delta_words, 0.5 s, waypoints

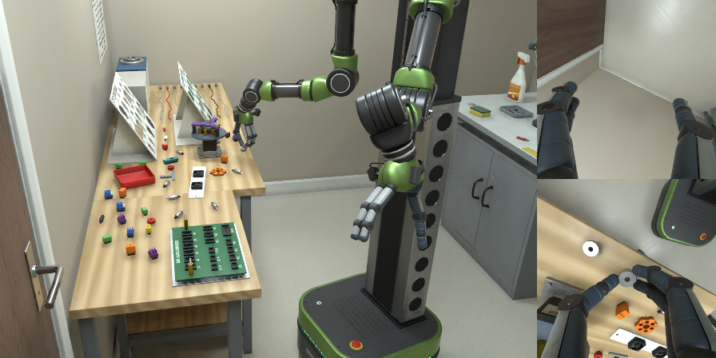R -89 794 1979, 5 100 -5, 71 -7 -70, 17, tips 0 -18 145, 12 16 146, -12 16 146. L 232 515 827, -15 88 -45, 87 33 35, 126, tips 0 75 145, 12 -74 147, -12 -74 147. Base. Camera 1654, 0 43 90, 100 -1 0

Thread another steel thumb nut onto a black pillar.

R left 5 up 69 near 1 ccw 6 close 15t500507498i500494498m500494498 L right 0 tipaway 0 B500500500
